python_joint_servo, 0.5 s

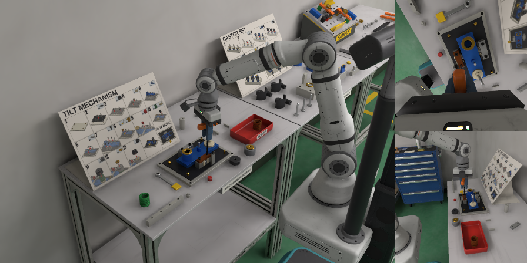R joints -25 12 106 0 61 136, 484 193 139, 1 0 -100, 93 -36 1, 17. Torso joints 404. Camera -320 1263 1081, 51 -64 -57, -78 -62 0
arm.servo_j([-0.428, 0.214, 1.856, -0.004, 1.067, 2.366])
arm.gripper.move(0.017)
torso.move(0.404)

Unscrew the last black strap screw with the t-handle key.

arm.servo_j([-0.427, 0.210, 1.864, -0.002, 1.063, 1.189])
arm.gripper.move(0.000)
